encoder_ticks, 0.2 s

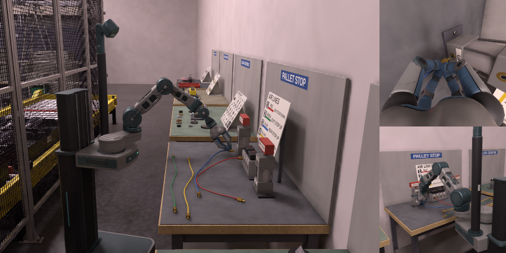R joints -66 43 39 93 15 12 61, 690 299 51, 62 -1 -79, 55 -71 44, 6, tips 0 -15 156, 8 0 157, 0 10 158, -9 0 158. Torso joints 578. Base. Camera 891 -1670 670, -21 95 -24, 97 22 1
1297,2538,2490,3108,2215,2183,2738,6,0,-15,156,8,0,157,0,10,158,-9,0,158,578,0,0,2048

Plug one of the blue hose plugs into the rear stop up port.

1308,2522,2508,3077,2222,2199,2745,0,0,7,142,-25,0,131,0,-27,130,27,0,130,578,0,0,2048
